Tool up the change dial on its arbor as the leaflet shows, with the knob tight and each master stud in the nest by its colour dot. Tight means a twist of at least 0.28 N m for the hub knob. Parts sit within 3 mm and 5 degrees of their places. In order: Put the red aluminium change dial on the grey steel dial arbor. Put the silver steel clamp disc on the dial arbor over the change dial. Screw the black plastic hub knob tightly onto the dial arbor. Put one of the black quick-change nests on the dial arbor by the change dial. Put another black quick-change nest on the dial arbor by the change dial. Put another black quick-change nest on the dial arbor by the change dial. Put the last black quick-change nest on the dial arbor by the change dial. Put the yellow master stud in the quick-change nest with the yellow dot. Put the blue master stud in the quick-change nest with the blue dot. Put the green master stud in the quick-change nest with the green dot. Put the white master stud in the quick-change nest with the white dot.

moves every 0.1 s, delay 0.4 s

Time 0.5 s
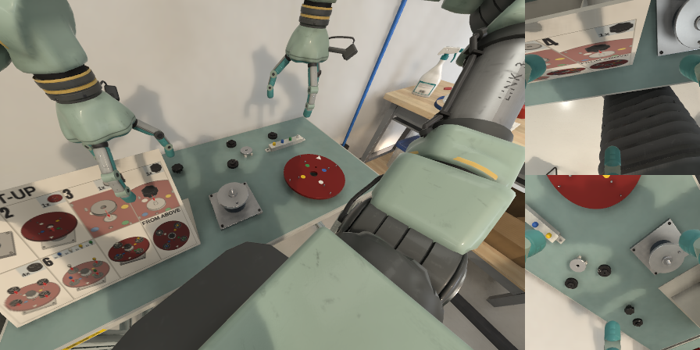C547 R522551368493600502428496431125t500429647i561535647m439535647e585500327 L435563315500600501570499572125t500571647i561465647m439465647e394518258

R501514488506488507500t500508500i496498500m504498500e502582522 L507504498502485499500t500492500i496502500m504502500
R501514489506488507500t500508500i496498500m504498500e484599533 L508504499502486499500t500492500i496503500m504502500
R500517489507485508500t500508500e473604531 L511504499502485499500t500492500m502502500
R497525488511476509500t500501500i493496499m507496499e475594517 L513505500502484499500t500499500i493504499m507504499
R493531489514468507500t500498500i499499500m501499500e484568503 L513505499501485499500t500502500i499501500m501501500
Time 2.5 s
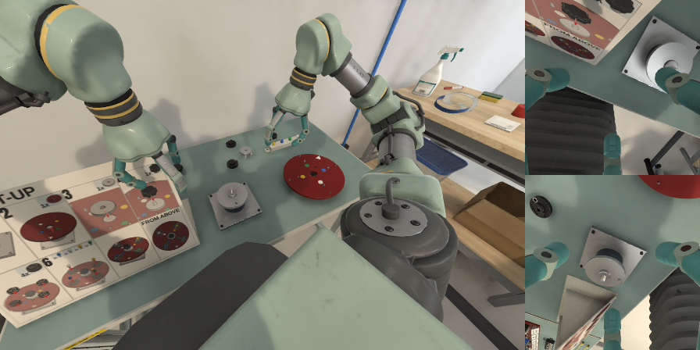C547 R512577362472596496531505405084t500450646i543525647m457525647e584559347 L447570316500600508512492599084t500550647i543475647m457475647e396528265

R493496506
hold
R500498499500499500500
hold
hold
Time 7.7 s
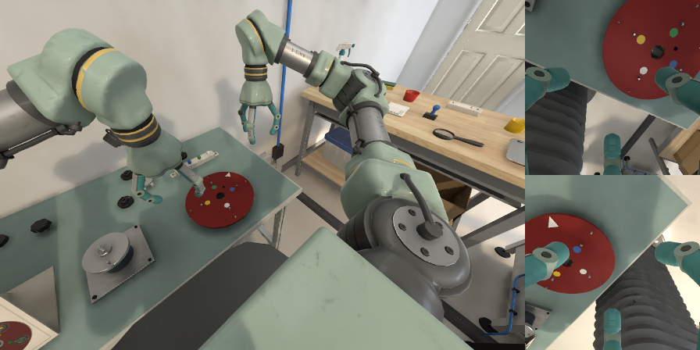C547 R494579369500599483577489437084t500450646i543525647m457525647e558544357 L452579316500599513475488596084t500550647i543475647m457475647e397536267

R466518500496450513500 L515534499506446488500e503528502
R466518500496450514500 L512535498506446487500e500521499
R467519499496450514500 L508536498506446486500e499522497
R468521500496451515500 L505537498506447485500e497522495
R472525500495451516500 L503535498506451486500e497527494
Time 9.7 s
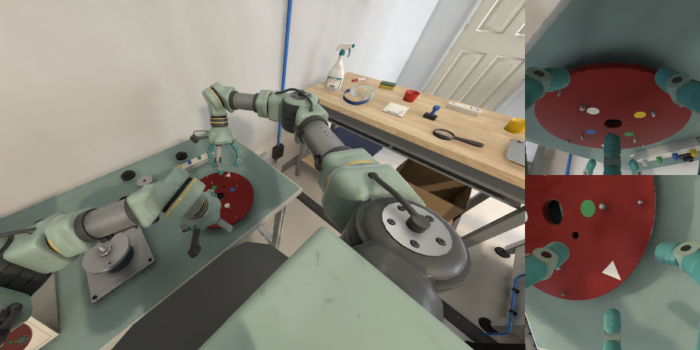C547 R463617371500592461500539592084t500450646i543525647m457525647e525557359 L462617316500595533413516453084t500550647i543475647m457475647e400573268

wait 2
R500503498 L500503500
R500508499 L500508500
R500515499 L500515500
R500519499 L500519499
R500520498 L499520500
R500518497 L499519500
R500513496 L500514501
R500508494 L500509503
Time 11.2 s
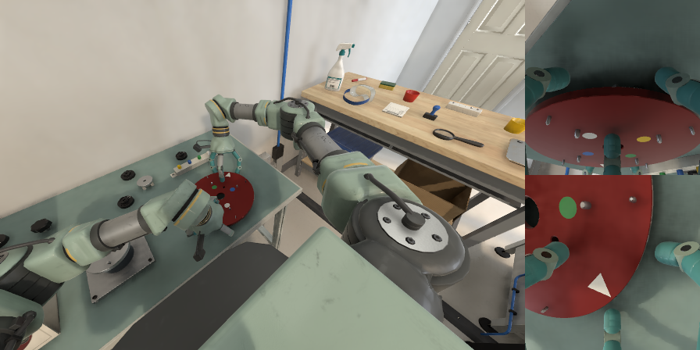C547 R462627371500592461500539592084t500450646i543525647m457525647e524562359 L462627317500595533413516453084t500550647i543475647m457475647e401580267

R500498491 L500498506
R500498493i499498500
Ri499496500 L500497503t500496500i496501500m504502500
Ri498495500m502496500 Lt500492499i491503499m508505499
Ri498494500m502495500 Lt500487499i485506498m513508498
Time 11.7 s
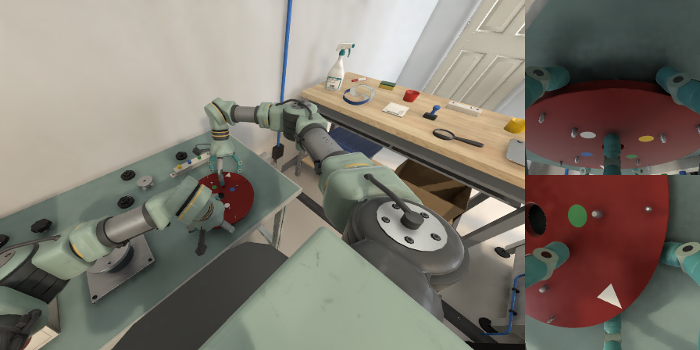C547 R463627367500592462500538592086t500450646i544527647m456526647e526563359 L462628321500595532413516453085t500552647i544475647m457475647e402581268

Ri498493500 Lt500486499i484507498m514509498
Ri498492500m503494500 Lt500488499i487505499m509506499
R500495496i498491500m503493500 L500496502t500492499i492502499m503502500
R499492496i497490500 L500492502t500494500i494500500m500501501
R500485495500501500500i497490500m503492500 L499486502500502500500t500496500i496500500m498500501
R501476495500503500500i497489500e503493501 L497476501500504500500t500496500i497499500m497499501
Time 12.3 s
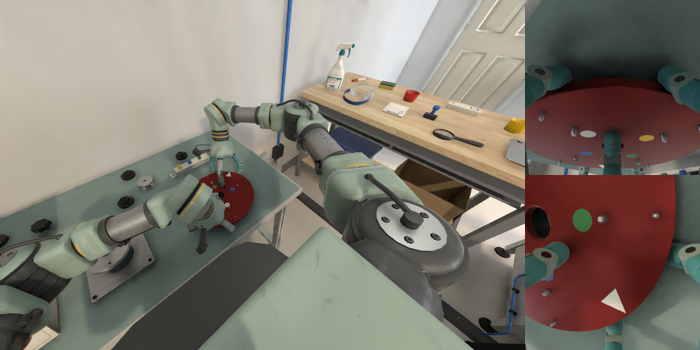C547 R463627366500593462501538593088t500450646i544529646m455528646e527563359 L462628321500595533413516453082t500552647i543477647m461477646e402581268

R503468493500507500500i497489500m504491500e508491502 L492468500500508500500t500496500
R506462491500512500500i496488500 L486462499500513500500t500494499i494500499m499500500
R508461487499518500500i496489499m504491499 L479461498500519500500t500492499i491502499m504503500
R508461483499523500500i496488499m505491499 L472461497501524500500t500489499i488504498m507504499
R505464478499526500500m505491499 L466465495501527500500
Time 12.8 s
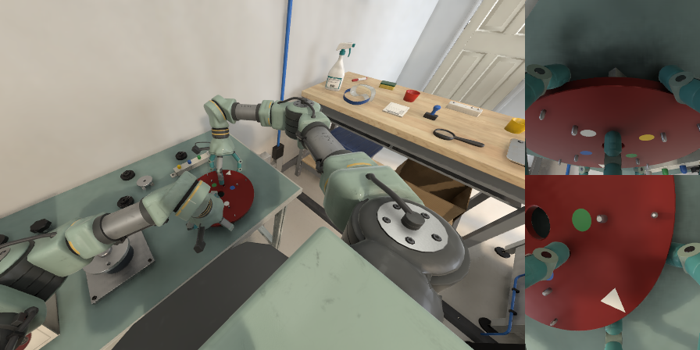C547 R463624366499593462503538593088t500450646i544528647m455527647e528562359 L462624321501595532412516454084t500553647i545477647m460477646e402579267

R501469473499527500500i496488499 L461469493501528500500t500490499i489502499m506504499
R496475466499528501500m505490499 L456476491500530500500t500491499i491501499m503503500
R492481460499530501500 L450482490500532500500t500492500i493500500m501501501
R488486454499532501500i495488498 L447487490500534500500t500494500i494499500m499501501
R485490450499533501500 L445490490501535500500i495499500m498500501
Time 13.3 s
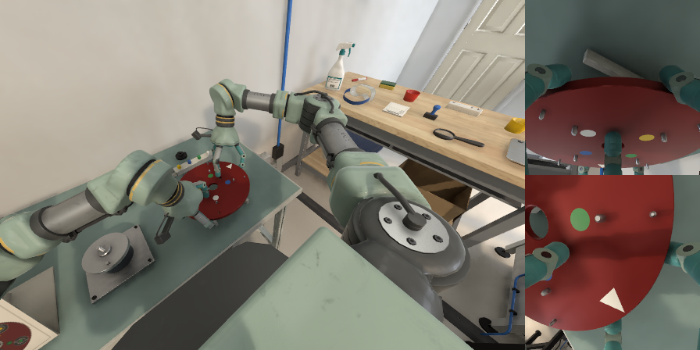C547 R466610363488593465529537588087t500450646i544527647m456527647e538559360 L452611319510595531403516481083t500553647i544478646m460478646e392570262

R482492447500533501500i495487498m506490499 L447492491501536500500i493499500
R480493446500533501500m506489499 L449494493501536500500t500491500i491500499m501502500
R478494444500534501500i495488499m506490499e477517499 L451494495500536500500t500490500i489501499m504503500
R475494444500534501500e465517499 L454494496500536500500t500489499i487502498m506504499
R472494442500534501500 L457494497500536501500
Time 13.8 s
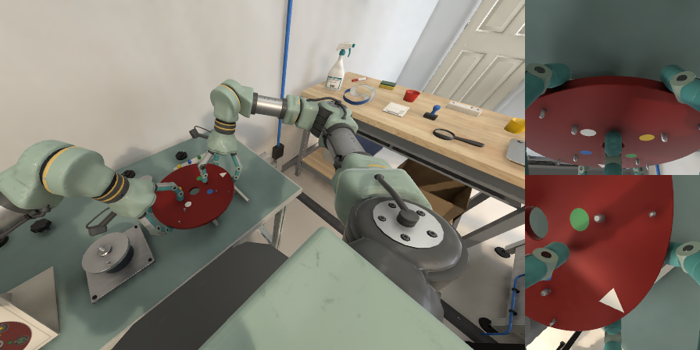C547 R462606348474593473565538566086t500450646i544526646m456526647e547563359 L431606315523594524405517525085t500554647i546478647m460478646e378564247

R469494442500534501500m507491499 L460494497501536501500
R467494442500534502500 L463495498501536501500t501491499i490500499m502501500
R464493442500534502500i494488500 L465495498500536500500t500493500i492499500m500500501
R461493442501534502500i494488500 L469494498500536500500t500494500i494499500m498499501
R458493442501534501500e407475475 L471494498500536501500t500496500i495499500m498498501
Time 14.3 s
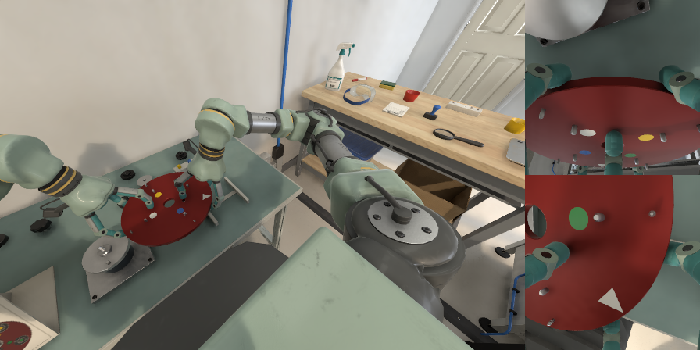C547 R454605327465593489589537528085t500450646i544525646m456525646e539569359 L410605313531594510428517567083t500553647i545478647m460479646e373557239

R456493442501534501500e406463466 L475494497500536501500i495499500
R454493444501534501500e410454458 L478494496500535501500t500494500i493500500m501500500
R454494448501532502500m507492499e420457453 L481494495500534500500t500490499i490502499m505502499
R456495453501530502500 L484495494500531500500t500488499i487503498m508504499
R458495460501525502500i493489499m507493500e445466452 L486496492500526500500i486503498e511493514
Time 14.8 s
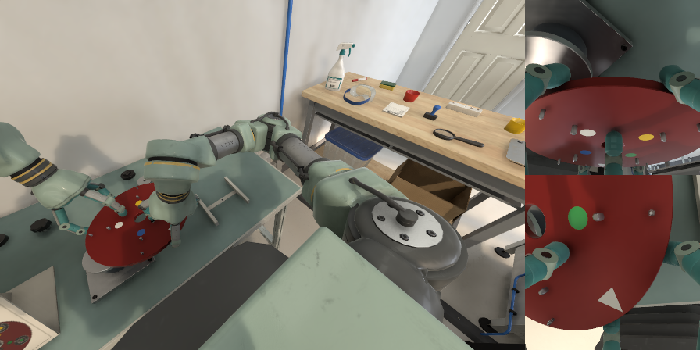C547 R440605304464593507591537483085t500450646i544524647m456524646e507569354 L395604313532594494468516593085t500554647i545477647m459478647e376549244

R462497465500520502500e456470456 L487498489500521500500i488502499m505503500e507495508
R468499474500513501500i493490499e469473465 L488500488500515500500t500492500i491501499m501501500e503499503
R476501482500508501500e480485475 L491502489t500494500i493499499m499500500
R484501491m508493499e490493487 L496502492500505501500t500495500i495499500m497499500
Lt500496500i496499500
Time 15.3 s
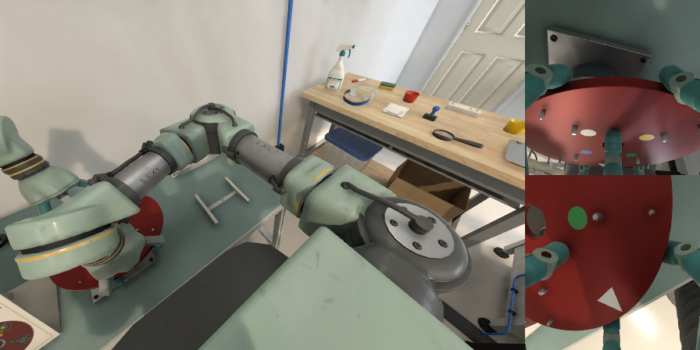C547 R424605286469593521578537449085t500450646i544524647m456524646e475554335 L386605311528594482507516598082t500553646i544478647m461478646e382544252

L503499497i496499500
Lt500493500i493500499m503501500
Rm507494499 L505497497t500490499i489502499m508503499
Lt500488499i487503499m510504499
Ri493490498 Li488502499m509504499
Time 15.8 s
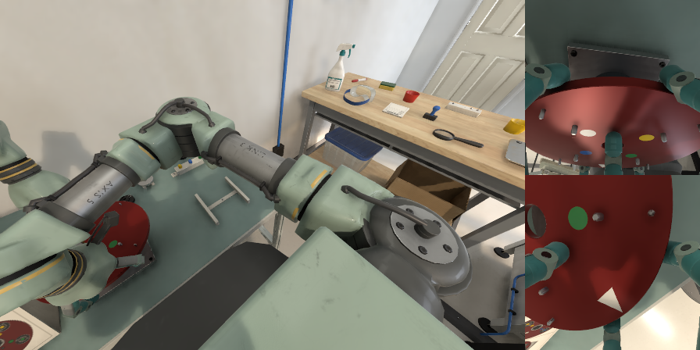C547 R415606279472593525571537440084t500450646i544525647m457524647e466546325 L380606308525595479520516597085t500554647i545477647m459478646e382543252

R499496502i493490498 Lt500491500i491500499m504503500
R499499502 L505500498t500493500i493499499m501501500
R499503502 L505504498500500500500t500495500i495498500m499501501
R499508502500499501500m506494499 L505509498m497500501
R499510502 L505511497t500496500i496498500
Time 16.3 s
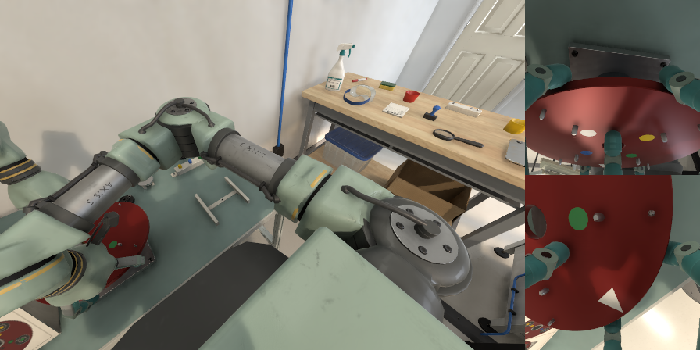C547 R415606278472593525571537440084t500450646i544525647m457525647e465546325 L380606308525595479520516597082t500553646i544478647m461478646e381543251

R499511502 L505511497501500500500t500495500i494499499m498501500
R499509502501499501500i494491499m505494499e501505502 L505510497t500493500i492500499m502502500
R499507502e501498501 L505508497500500500500t500491499i489501499m505504499
R499504502e501495501 L505505498500500500500t500490499m506504499
R499504502 L505505498
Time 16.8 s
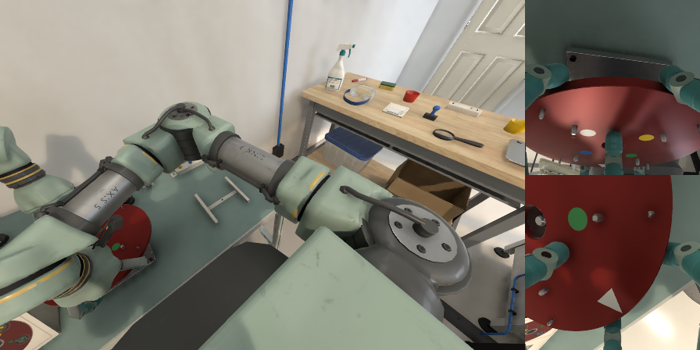C547 R415610278472593524571537440083t500450646i543524646m458525647e465548325 L380610308525594479519517597085t500554647i545477647m459478647e381545251

R498501502 L505503498t500493500i491500499m503502500
R498501502i495491500 L505502498t500494500i493499499m500501500
R499501502m505494499 L505503498t500496500i494498500m499500501
R499502502 L505504497t500496500i495498500m498498501
R499502502 L505505497t500497500i496498500
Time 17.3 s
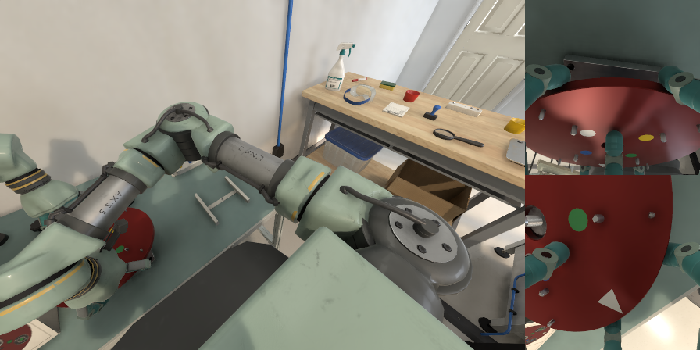C547 R415614278471593525571538441084t500450646i543525646m457525647e465548325 L380613308525594479518516597082t500552646i545477647m460479646e381548251

Rm503495500 L505502497t500495500i494499500
Ri496493499m502496500 Lt500492500i491501499m504501500
Ri496494499 Lt500491500i489501499m506503500
Rm501496500
Ri497494499
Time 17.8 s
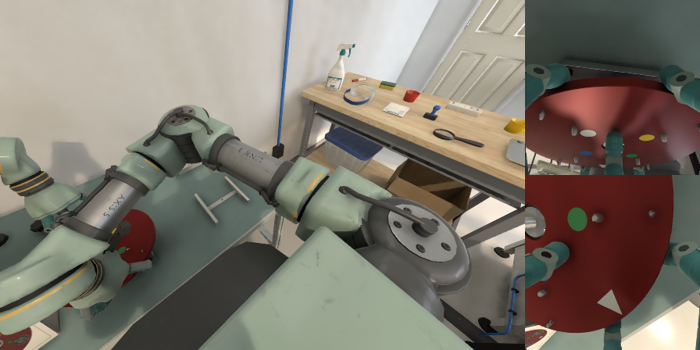C547 R415616279471593525571538441082t500450646i542523647m459524646e465550324 L380616308526594479518516597085t500554647i545477647m459478646e381549251

Rm501496500 Li491500499
R500496500t500495500i502497500m496499500 L504499498t500496500i495500500m503501500
R502496499i503498500m495500500 L503499499t500499500i500500501m500499500
R504496497i504498500m494500500 L501499501t500502500i501499500m499499500
R507497495i504498500m495501501 L498499503t500503500i502498500m497498500
R509497493i503499500 L495498505t500503500i503498500m497498500
R510497493i502500500m499502500 L493497506i503498500m495497500
R508497495i501503500m501502500 L495497505t500499500i502498500m495496500
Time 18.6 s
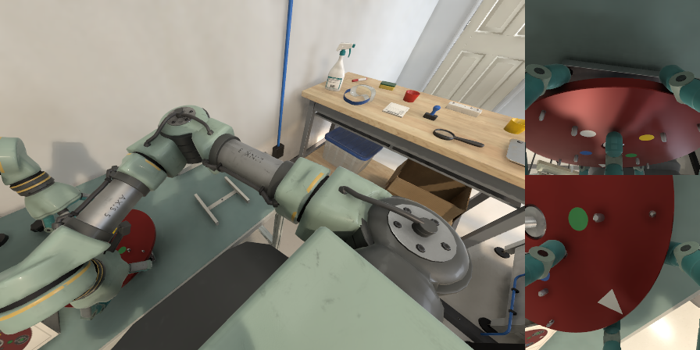C547 R415616279471592525571538441088t500446646i544525647m455525646e465550325 L380616308526594479518516597085t500554647i545477647m459478646e381549251

Ri500504500 L498497503
Li500498500
hold
Lm500499500
hold
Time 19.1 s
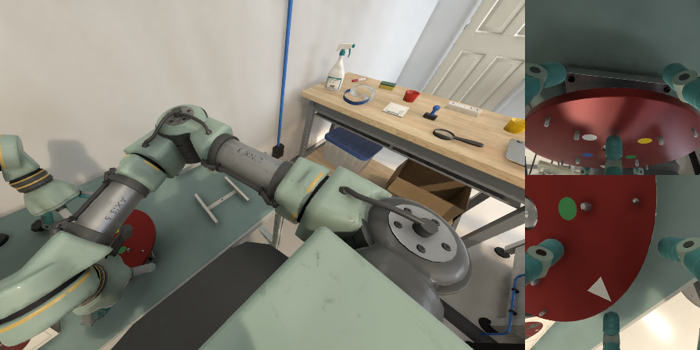C547 R418615276470592525571539441093t500445646i548525647m452527647e464549324 L377615310526594479519516597093t500556647i548474647m453474646e383550255

hold
hold
R503499500
R504499501 L503499499
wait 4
R501492500t500506501i496498500m504498500 L502492499
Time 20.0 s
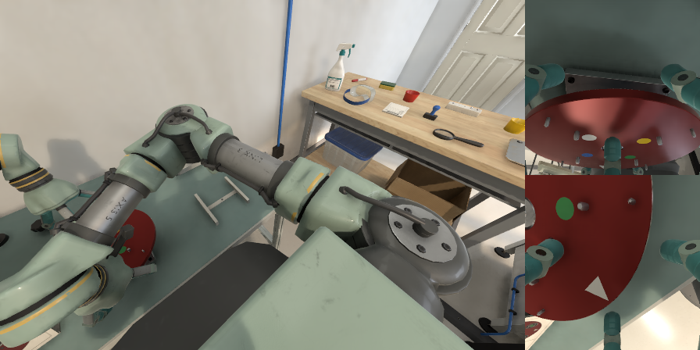C547 R418615277471592525571538441094t500445646i547527647m452527647e464549324 L377615311525595479519516597094t500555647i548473647m452473646e384550256

R501483500 L502485499
R502469500500499499500i496498500 L503471499
R503458501500497498500t500500499i499500500m501500500 L503459498501500502500
R508453505499493495500t500505499i493496499m507496499 L504447496503500504500
R514454510499489493500t500501500i499499500m502499500 L506442492505500506500
R523464518498486490500t500505500i494496499m506496499 L509445487506500507500
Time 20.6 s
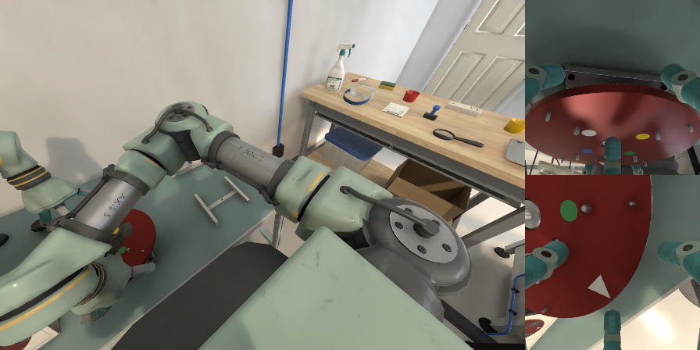C547 R418612277471592525571538441086t500450647i544526647m455526647e465548324 L377613311525595479519516597094t500555647i548473647m452473646e384549256

R533474526498483489500t500499500i502501500m499501500 L512453482505500507500
R545485537497480487500 L516463473505500507500
R556491545496476486500 L521471465505500507500
R563494550494474485500 L527474453507500508500
R565495551494472485500 L532474445508500509500
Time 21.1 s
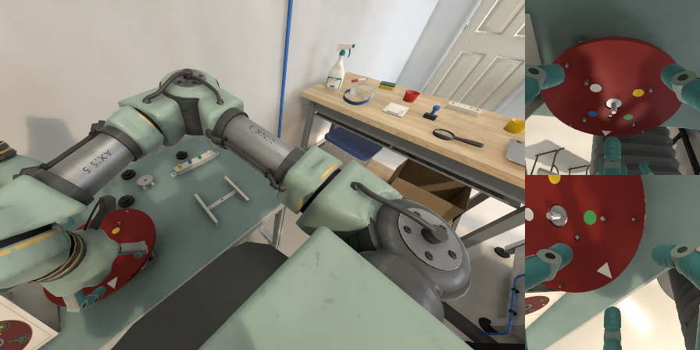C547 R423596280476595520581531450076t500453647i540523646m460523646e470536328 L378592308519597485518512598094t500555647i548473647m452473646e381535249

R562496549493474486500 L532474442508500509500
R558496545493476488500 L531476444507500508500e488494450
R547497536495483491500 L525481455504500506500
R535497527497489494500 L518486467
R521498516 L511492480500500501500
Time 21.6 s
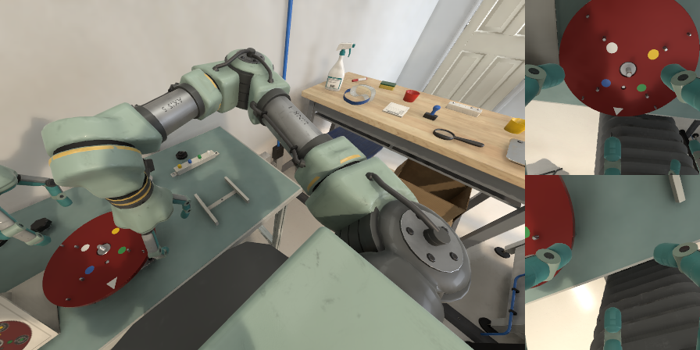C547 R447593299491599507598511481081t500452646i542524646m458524647e493532347 L387581292507600494517504598094t500555647i548473647m452473646e372527228

L505496490500500500500
hold
R501499499500500500500
R501499499
hold
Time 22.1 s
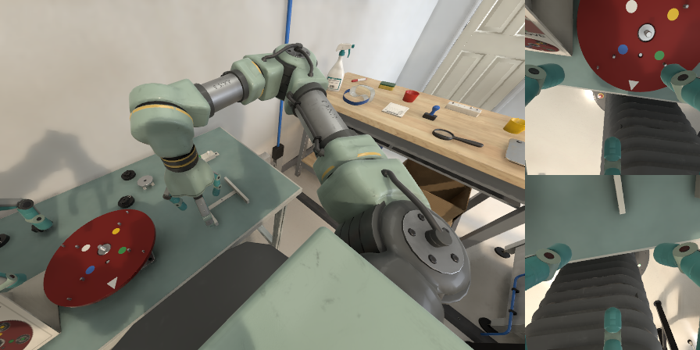C547 R463592312500600500600500501081t500452646i542524646m458524647e516532356 L395575276500600500517500599094t500555647i548473647m452473646e368525212

B500501502
B502503510
B504506523
B506509536
B508512548
B510516559
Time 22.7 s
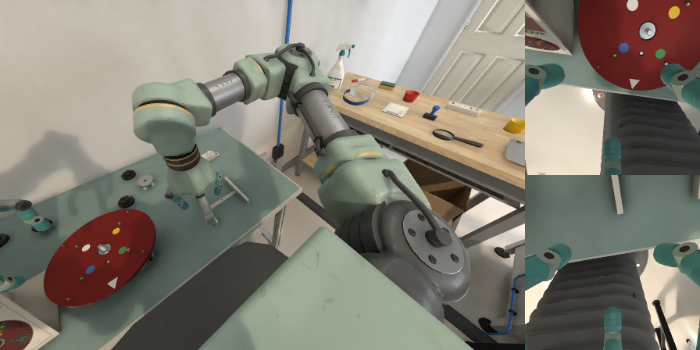C547 R463592312500600500600500501081t500452646i542524646m458524647e517532356 L395575276500600500517500599094t500555647i548473647m452473646e369525211

B511518568
B512520574
B513521578
B513522581
B513522582
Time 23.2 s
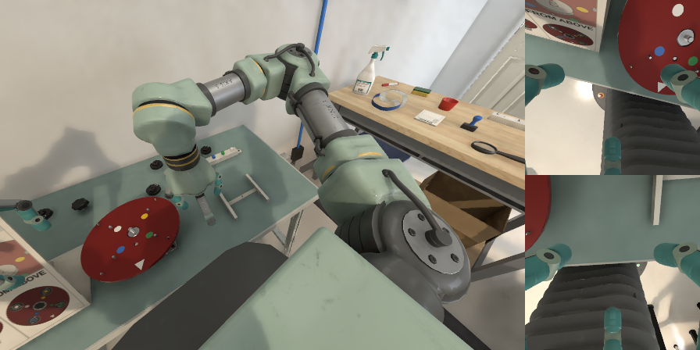C547 R463592312500600500600500501081t500452646i542524646m458524647e516532356 L395575276500600500517500599094t500555647i548473647m452473646e368525211

B513522579
B512520574
B511518568
B509516560
B508513549
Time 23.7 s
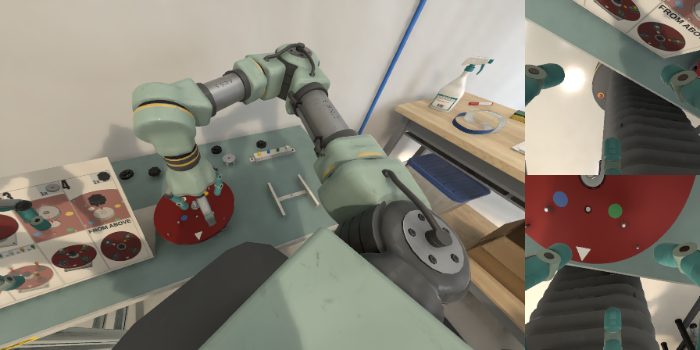C547 R463592312500600500600500501081t500452646i542524646m458524647e517532356 L395575276500600500517500599094t500555647i548473647m452473646e369525211

B506510537
B505506524
B502503511
hold
hold
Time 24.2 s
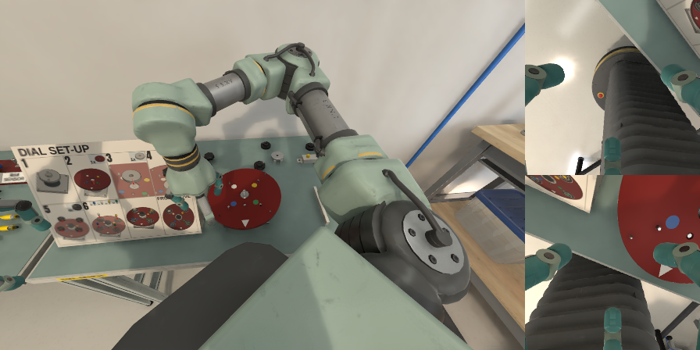C547 R464592312500600500600500501081t500452646i542524646m458524647e518532356 L395575276500600500517500599094t500555647i548473647m452473646e369525211

hold
hold
hold
R508499505
R518499511
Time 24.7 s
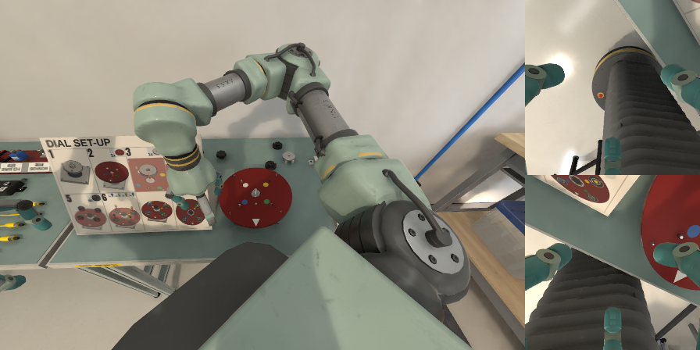C547 R463592312500600500600500501081t500452646i542524646m458524647e517532356 L395575276500600500517500599094t500555647i548473647m452473646e369525212

R533500522
R544501532
R553504544
R557507554
R556511561
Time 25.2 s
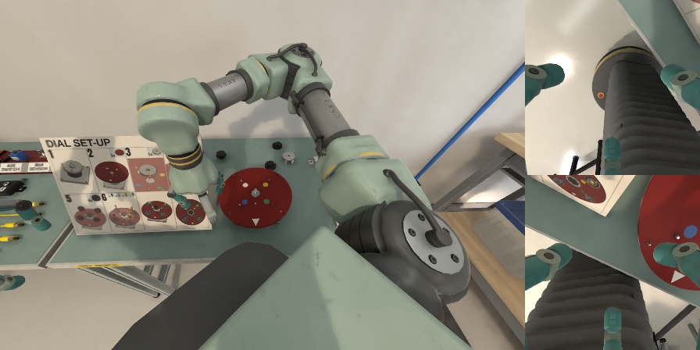C547 R465592313500600500600500501081t500452646i542524646m458524647e520532357 L395575276500600500517500599094t500555647i548473647m452473646e369525212

R553514566
R548516569
R543518571
R540520573501499499500
R539522573
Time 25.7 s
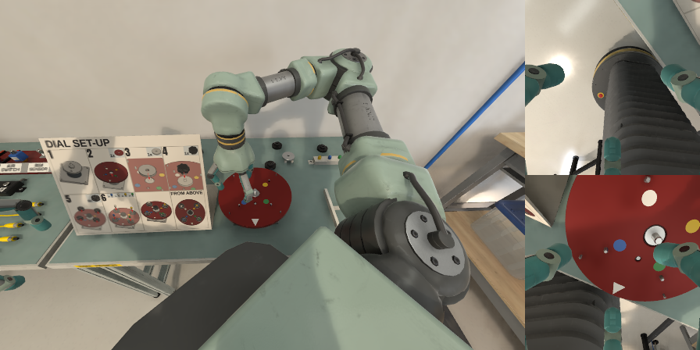C547 R485595331500600500600500501081t500452646i542524646m458524647e550535358 L395575276500600500517500599094t500555647i548473647m452473646e368525211

R539524573
R540525572
R541527570
R543528566501499500500
R542529560
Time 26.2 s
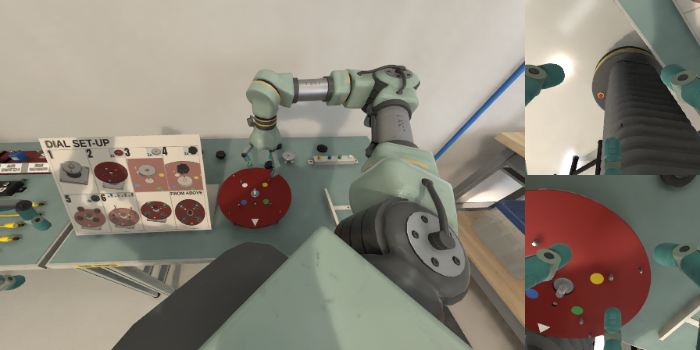C547 R502602358500600499600500501081t500452646i542524646m458524647e573542353 L395575276500600500517500599094t500555647i548473647m452473646e368525211

R538528551e498507501
R529525538
R519520525
R510512513
R504505505
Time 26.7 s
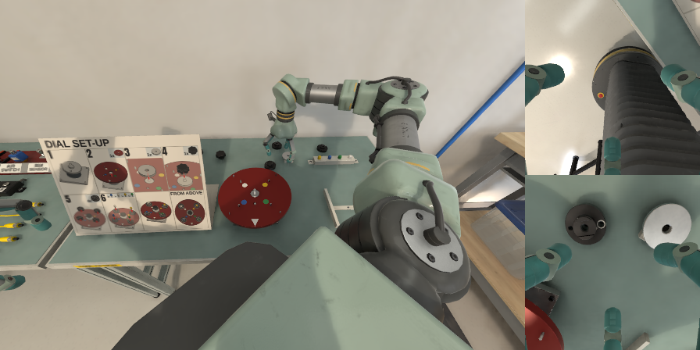C547 R521615389500600499600500502081t500452646i542524646m458524647e579547350 L395575276500600500517500599094t500555647i548473647m452473646e368525211

hold
hold
hold
hold
hold
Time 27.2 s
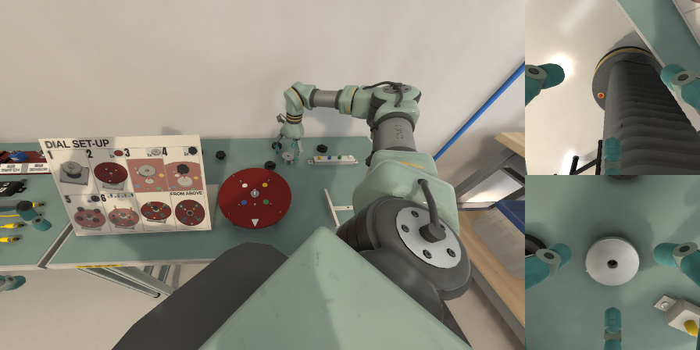C547 R529623401500600500600500502081t500452646i542524646m458524647e578550351 L395575276500600500517500599094t500555647i548473647m452473646e368525211

R498498498
R498497497
hold
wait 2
R500504499t500502500i498499500m501499500
R500510499t500505500i496497500m504497500
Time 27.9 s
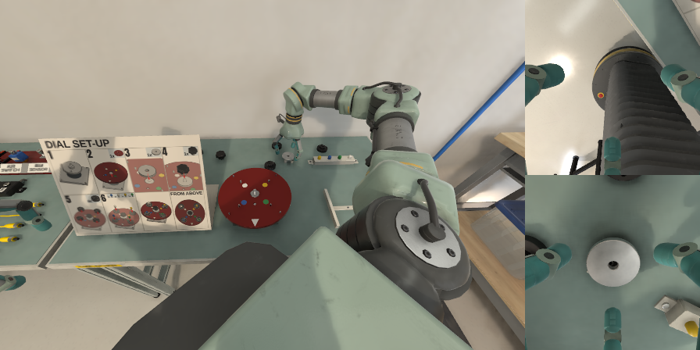C547 R529623400500600500600500502081t500452646i542524646m458524647e578550351 L395575276500600500517500599094t500555647i548473647m452473646e368525211

R500515499
R500515499t500505500i496498500m504497500
R501510498t500505500i496498500m504498500
Ri496498500m504498500
Rt500505500i496498500m504498500
Rt500505500i496498500m504498500
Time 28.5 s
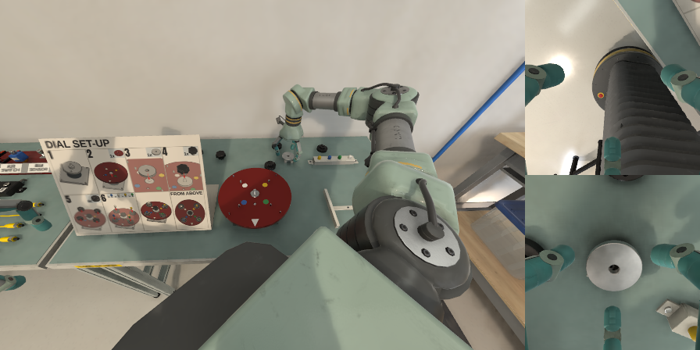C547 R529626400500600500600500502074t500456646i539522646m461522647e577551351 L395575276500600500517500599094t500555647i548473647m452473646e368525211

R500499499i496498500m504497500
Rt500504500i496498500m504497500
Rt500504500i496498500m504497500
Rt500504500i496498500m505498500
Rt500499500i501500500m505498500
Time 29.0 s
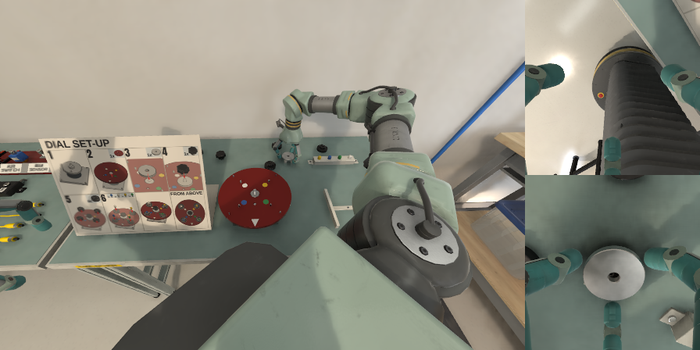C547 R529629400500600500600500502062t500463646i534520646m466520647e577552351 L395575276500600500517500599094t500555647i548473647m452473646e368525211

Rt500502499i497498499m503499499
Rt500507498i491494497m508495497
Rt500512497i485491495m513493495
R500497499t500512497m514492495
R500495499
R500493499
R500489498
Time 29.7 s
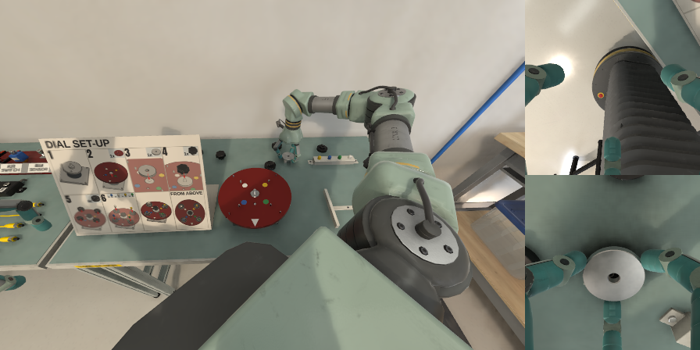C547 R529629400500600500600500502052t500467646i531518646m471516646e577552351 L395575276500600500517500599094t500555647i548473647m452473646e368525211

R498482496
R495472493
R489466487
R482463478
R474465468
